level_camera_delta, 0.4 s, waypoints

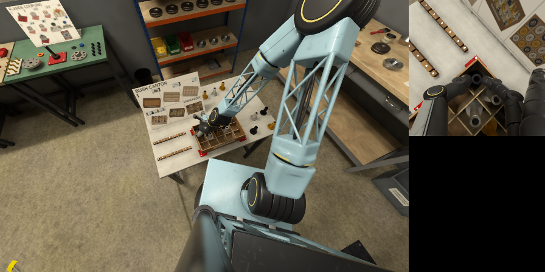R -34 811 433, -41 88 23, 39 -5 92, 18, tips 0 -23 175, 30 119 162, 0 19 177, -30 127 155. Base. Head 13 65. Camera 887, 0 90 43, 100 0 0

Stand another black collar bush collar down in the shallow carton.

R500500499500500500504t500498500i500501499m500502499r500500500 B500500500
